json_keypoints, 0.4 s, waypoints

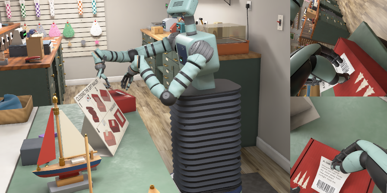R 582 -37 146, -64 32 -70, 77 25 -59, 0, tips 13 36 105, 18 44 105, 4 44 105. L 481 -28 129, 33 5 -94, -29 96 -5, 28, tips 13 -19 104, 18 -60 105, 3 -60 105. Base. Camera 793 2132 664, -19 -95 -26, -98 21 -4
{"right": {"points": [658.5, -75.8, 230.0, 574.0, -39.5, 152.2, 589.4, -34.5, 140.4], "thumb": [13.5, 35.5, 104.6], "index": [17.8, 44.0, 105.5], "middle": [3.8, 43.8, 105.1]}, "left": {"points": [440.5, -34.9, 242.3, 473.6, -5.5, 128.2, 487.5, -51.4, 130.5], "thumb": [12.9, -19.1, 104.3], "index": [17.7, -59.7, 104.9], "middle": [3.4, -59.6, 105.5]}, "base": [0.0, 0.0, 0.000]}

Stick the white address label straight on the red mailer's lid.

{"right": {"points": [668.5, -74.9, 211.4, 582.1, -38.9, 135.7, 597.2, -34.2, 123.3], "thumb": [15.1, 47.4, 100.3], "index": [16.8, 36.5, 102.3], "middle": [3.6, 39.6, 103.0]}, "left": {"points": [458.1, -60.8, 229.3, 491.8, -31.4, 115.4, 505.6, -77.5, 117.8], "thumb": [12.9, -18.4, 104.4], "index": [17.7, -59.8, 104.9], "middle": [3.4, -59.1, 105.4]}, "base": [0.0, -0.3, 0.000]}
